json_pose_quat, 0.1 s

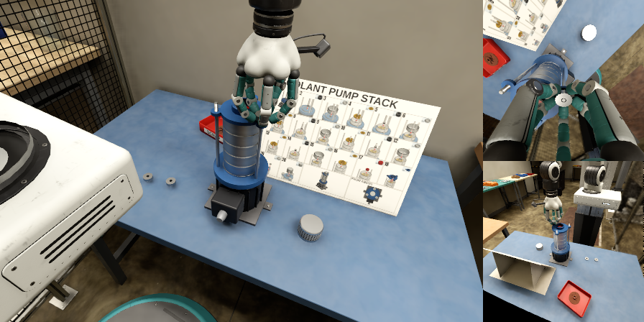R 437 -141 311, 0 1 -100, -99 16 0, 26, tips 0 -21 146, 20 -6 147, 12 17 146, -12 17 146, -20 -6 147. Base. Camera 34 -304 584, 66 33 -68, 48 -88 3
{"arm": {"position": [0.437, -0.141, 0.311], "rotation": [0.002, -0.649, 0.761, 0.001], "gripper": 0.026, "thumb": [0.000, -0.021, 0.146], "index": [0.020, -0.006, 0.147], "middle": [0.012, 0.017, 0.146], "ring": [-0.012, 0.017, 0.146], "little": [-0.020, -0.006, 0.147]}, "base": [0.000, 0.000, 0.000]}

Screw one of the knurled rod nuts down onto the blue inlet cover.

{"arm": {"rotation": [0.002, -0.650, 0.760, 0.001], "gripper": 0.031, "thumb": [0.000, -0.023, 0.146], "index": [0.022, -0.007, 0.146], "middle": [0.014, 0.019, 0.146], "ring": [-0.014, 0.019, 0.146], "little": [-0.022, -0.007, 0.146]}}
